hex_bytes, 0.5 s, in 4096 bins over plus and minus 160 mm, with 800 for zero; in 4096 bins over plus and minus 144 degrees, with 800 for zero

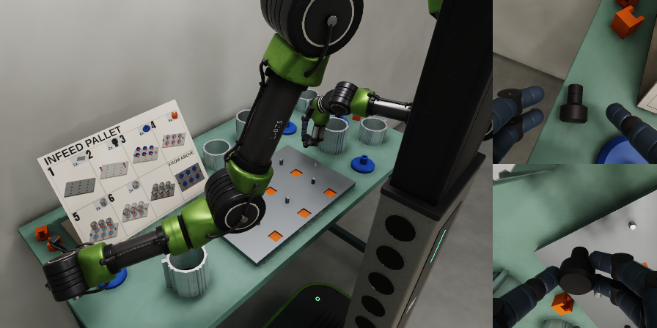R 201 765 1102, -25 96 12, 29 19 -94, 23, tips 0 -20 144, 12 21 146, -12 20 146. L -429 807 586, -56 78 29, 47 0 88, 56, tips 0 37 146, 12 -35 147, -12 -35 147. Base. Camera 864, 0 62 78, 100 0 0

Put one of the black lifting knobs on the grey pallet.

8789BD8187F97F57E1EF18007C381B80082C81780082E80F7FD8007F88008008008E3800800800800800800800800800800800800
